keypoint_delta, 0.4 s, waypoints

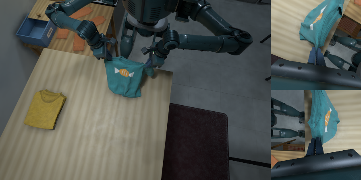R -111 660 419, 33 95 2, 3 1 -100, 4. L 92 663 379, -33 95 0, -3 -1 100, 5. Base. Camera 884, 4 94 33, 100 -4 0

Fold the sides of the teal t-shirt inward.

R501455500498500496498500504 L498454500504502496504502504 B500500500
